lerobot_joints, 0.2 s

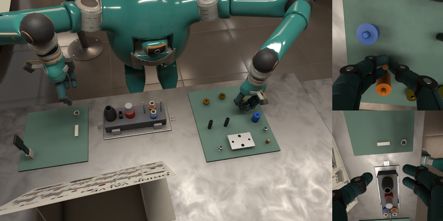R joints 118 87 -56 106 113 -112 -127, 446 -292 205, 0 1 -100, -100 1 0, 48, tips 0 -33 146, 12 32 146, -12 32 147. L joints 112 91 -81 115 -78 84 -38, 463 307 34, 0 -1 -100, 7 -100 1, 0, tips 0 9 146, 12 -7 147, -12 -8 147. Torso joints 380. Base. Camera 979 -81 821, -56 9 -82, 16 99 1
{"right_j1.pos": 117.7, "right_j2.pos": 87.1, "right_j3.pos": -56.5, "right_j4.pos": 105.5, "right_j5.pos": 113.3, "right_j6.pos": -111.6, "right_j7.pos": -126.8, "right_grip.pos": 38, "right_thumb_x.pos": 0.0, "right_thumb_y.pos": -33.0, "right_thumb_z.pos": 145.5, "right_index_x.pos": 11.5, "right_index_y.pos": 31.8, "right_index_z.pos": 146.5, "right_middle_x.pos": -11.5, "right_middle_y.pos": 32.1, "right_middle_z.pos": 146.9, "left_j1.pos": 111.7, "left_j2.pos": 91.2, "left_j3.pos": -80.8, "left_j4.pos": 114.6, "left_j5.pos": -78.3, "left_j6.pos": 83.5, "left_j7.pos": -37.7, "left_grip.pos": 0, "left_thumb_x.pos": 0.0, "left_thumb_y.pos": 9.4, "left_thumb_z.pos": 145.9, "left_index_x.pos": 11.5, "left_index_y.pos": -7.1, "left_index_z.pos": 146.7, "left_middle_x.pos": -11.5, "left_middle_y.pos": -8.0, "left_middle_z.pos": 146.7, "t1.pos": 380.1, "forward.pos": 0.0, "left.pos": 0.0, "turn_left.pos": 0.0}

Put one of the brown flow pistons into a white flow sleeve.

{"right_j1.pos": 117.7, "right_j2.pos": 87.1, "right_j3.pos": -56.5, "right_j4.pos": 105.5, "right_j5.pos": 113.3, "right_j6.pos": -111.6, "right_j7.pos": -126.8, "right_grip.pos": 38, "right_thumb_x.pos": 0.0, "right_thumb_y.pos": -33.2, "right_thumb_z.pos": 145.5, "right_index_x.pos": 11.5, "right_index_y.pos": 31.2, "right_index_z.pos": 146.4, "right_middle_x.pos": -11.5, "right_middle_y.pos": 31.9, "right_middle_z.pos": 146.9, "left_j1.pos": 113.7, "left_j2.pos": 91.6, "left_j3.pos": -79.1, "left_j4.pos": 113.8, "left_j5.pos": -76.2, "left_j6.pos": 86.8, "left_j7.pos": -38.1, "left_grip.pos": 0, "left_thumb_x.pos": 0.0, "left_thumb_y.pos": 4.6, "left_thumb_z.pos": 144.1, "left_index_x.pos": 11.5, "left_index_y.pos": -2.8, "left_index_z.pos": 145.2, "left_middle_x.pos": -11.5, "left_middle_y.pos": -4.2, "left_middle_z.pos": 145.1, "t1.pos": 380.1, "forward.pos": -0.2, "left.pos": 0.1, "turn_left.pos": 0.0}
